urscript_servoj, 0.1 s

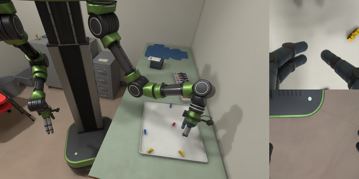R joints -4 -46 121 0 -105 -2, 117 -214 652, 15 3 -99, 98 9 15, 126, tips 0 -75 146, 12 74 147, -12 74 147. L joints 41 33 86 39 -110 116, 531 540 904, -9 0 -100, 76 -65 -7, 20, tips 0 19 146, 12 -18 147, -12 -18 147. Torso joints 557. Base. Camera 860 175 1476, -76 22 -62, 25 97 3
servoj([-0.0657, -0.8113, 2.1047, 0.0034, -1.8408, -0.0321]) # right
rq_move(0) # right
set_thumb([0.000, -0.075, 0.146]) # right
set_index([0.012, 0.074, 0.147]) # right
set_middle([-0.012, 0.074, 0.147]) # right
servoj([0.7164, 0.5677, 1.4977, 0.6755, -1.9247, 2.0248]) # left
rq_move(214) # left
set_thumb([0.000, 0.019, 0.146]) # left
set_index([0.012, -0.018, 0.147]) # left
set_middle([-0.012, -0.018, 0.147]) # left
set_torso([0.557])
set_base([0.000, 0.000, 0.0000])

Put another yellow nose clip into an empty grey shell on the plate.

servoj([0.6009, 0.6432, 1.2940, 0.6377, -1.8654, 1.9891]) # left
set_thumb([0.000, 0.018, 0.145]) # left
set_base([0.000, 0.000, -0.0001])
